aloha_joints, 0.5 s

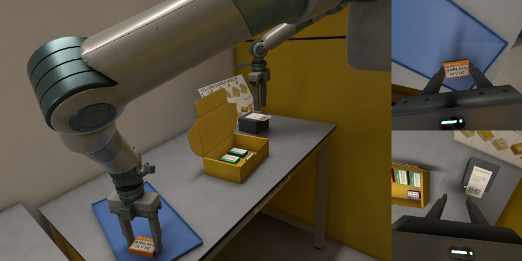R joints 83 37 -113 86 85 -62 39, 640 -258 163, 0 -1 -100, 23 -97 1, 61. L joints 55 67 -102 92 70 -47 -23, 445 510 20, 0 0 -100, -85 -52 0, 74. Torso joints 925. Base. Camera -135 725 584, 74 -56 -38, -64 -76 -12
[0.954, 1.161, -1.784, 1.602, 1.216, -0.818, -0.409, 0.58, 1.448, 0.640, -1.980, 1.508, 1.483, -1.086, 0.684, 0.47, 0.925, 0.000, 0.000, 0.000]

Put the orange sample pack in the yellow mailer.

[1.076, 1.231, -1.771, 1.808, 1.199, -0.976, -0.249, 0.51, 1.448, 0.640, -1.980, 1.508, 1.483, -1.086, 0.683, 0.47, 0.925, 0.000, 0.000, 0.000]
